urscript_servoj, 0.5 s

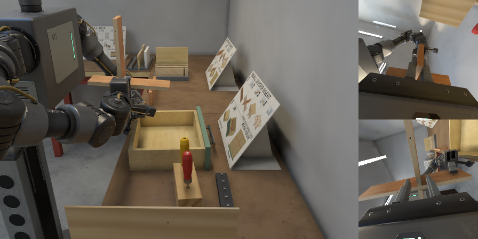R joints 93 69 -123 136 13 25 -22, 361 -134 1173, 0 100 1, -1 1 -100, 40. L joints 29 28 -73 116 -3 19 39, 336 -80 1067, 0 -94 34, 100 -1 -1, 12. Torso joints 804. Base. Camera 530 -995 1469, -1 91 -42, 100 2 0
servoj([1.6167, 1.1995, -2.1437, 2.3704, 0.2277, 0.4443, -0.3895]) # right
rq_move(163) # right
servoj([0.5075, 0.4935, -1.2783, 2.0230, -0.0447, 0.3369, 0.6821]) # left
rq_move(228) # left
set_torso([0.804])
set_base([0.000, 0.000, 0.0000])

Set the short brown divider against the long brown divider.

servoj([1.5746, 1.0916, -2.1096, 2.3925, 0.2608, 0.3157, -0.3946]) # right
rq_move(162) # right
servoj([0.5070, 0.4923, -1.2786, 2.0233, -0.0438, 0.3379, 0.6803]) # left
rq_move(255) # left
set_base([0.000, 0.000, -0.0001])
